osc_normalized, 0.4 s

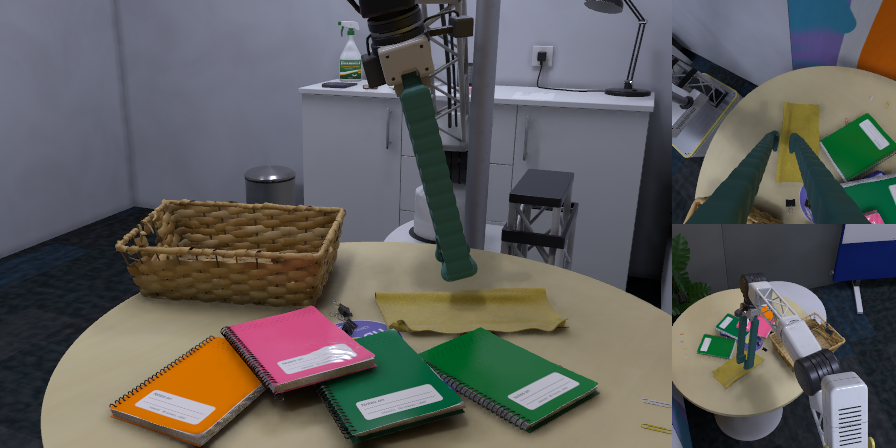R -183 892 817, -19 -26 -95, -42 89 -16, 26. Camera -399 1765 1146, 39 -87 -31, -91 -41 0

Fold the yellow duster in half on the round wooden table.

[-0.048, -0.137, -0.201, -0.017, 0.011, 0.004, 0.72]
